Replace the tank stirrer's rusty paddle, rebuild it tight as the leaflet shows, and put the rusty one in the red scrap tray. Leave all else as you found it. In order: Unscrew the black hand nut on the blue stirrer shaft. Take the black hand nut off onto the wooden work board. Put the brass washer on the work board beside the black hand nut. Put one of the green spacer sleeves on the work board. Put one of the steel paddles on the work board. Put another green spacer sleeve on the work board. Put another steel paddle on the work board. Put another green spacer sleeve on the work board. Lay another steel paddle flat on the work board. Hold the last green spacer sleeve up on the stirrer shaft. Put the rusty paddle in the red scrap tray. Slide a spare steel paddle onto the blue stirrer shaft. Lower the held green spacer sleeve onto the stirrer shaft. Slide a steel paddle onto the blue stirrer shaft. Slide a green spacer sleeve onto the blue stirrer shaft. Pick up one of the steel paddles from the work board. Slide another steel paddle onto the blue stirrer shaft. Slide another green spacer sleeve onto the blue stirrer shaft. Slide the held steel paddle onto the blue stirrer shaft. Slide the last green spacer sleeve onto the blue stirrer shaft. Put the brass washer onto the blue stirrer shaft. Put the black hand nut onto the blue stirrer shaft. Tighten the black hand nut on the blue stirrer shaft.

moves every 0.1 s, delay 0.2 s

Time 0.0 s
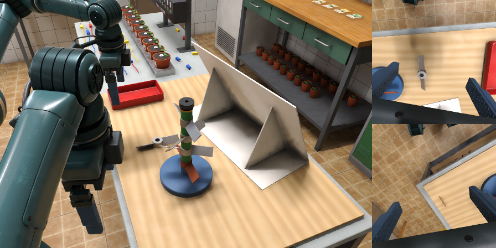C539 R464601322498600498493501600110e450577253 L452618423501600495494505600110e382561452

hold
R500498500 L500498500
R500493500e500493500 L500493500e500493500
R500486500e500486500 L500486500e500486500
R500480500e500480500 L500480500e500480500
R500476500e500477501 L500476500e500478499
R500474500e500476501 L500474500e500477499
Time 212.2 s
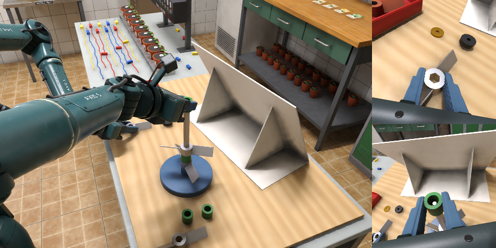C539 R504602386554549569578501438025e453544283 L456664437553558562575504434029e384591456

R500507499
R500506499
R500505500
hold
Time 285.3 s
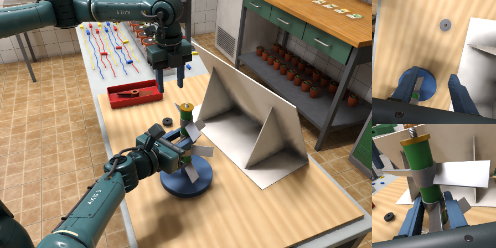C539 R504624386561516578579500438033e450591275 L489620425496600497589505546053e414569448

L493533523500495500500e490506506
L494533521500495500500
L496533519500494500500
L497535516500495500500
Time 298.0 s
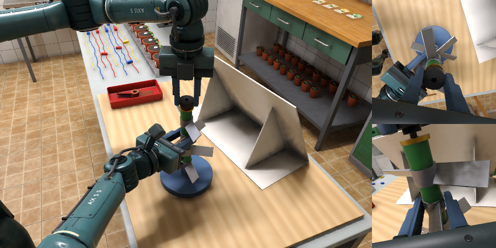C539 R504624386561516578579500438033e450592275 L500603383495600501597505476032e437560425

L499501500500548500500
L499501500500548500500
L499501500500548500500
L499501500500548500500
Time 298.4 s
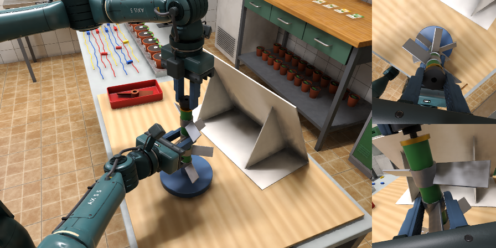C539 R504624386561516578579500438033e450592275 L499603383497600504560505420032e437560425

L499501500500548501500
L499501501500548501500
L499501501500548500500
L499501501500548500500
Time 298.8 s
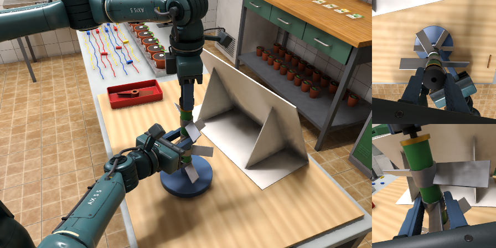C539 R504624386561516578579500438033e450592275 L497603383500600505497505400032e437560425

L499501501500548500500
L499501501500548500500
L499501501500547500500
L499501501500547500500
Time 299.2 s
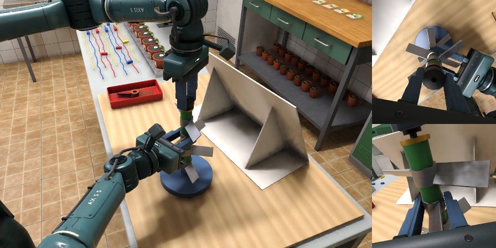C539 R504624386561516578579500438033e450592275 L497603385503600504434505425032e437560425

L499501501500548500500
L499501501500548500500
L499501501500548500500
L499502501500548500500
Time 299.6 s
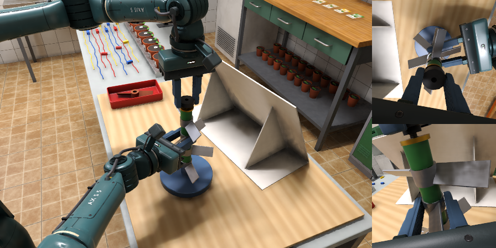C539 R504624386561516578579500438033e450592275 L497603386505600501402505483032e437560425

L499502501500548500500
L499502501500548500500
L499502500500548500500
L499502500500548500500
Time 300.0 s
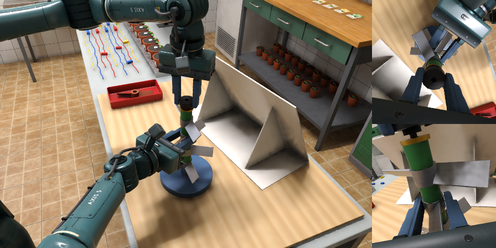C539 R504624386561516578579500438033e450592275 L498603387504600498413505549032e437559425

L499502500500548500500
L499502500500548500500
L499502500500546500500
L500502500500537500500
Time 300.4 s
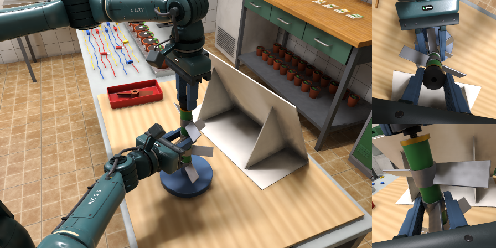C539 R504624386561516578579500438033e450592275 L500603387502600496463505593032e437559425

L500502499500526500500
L500502499500513500500
L500502499500505500500
hold
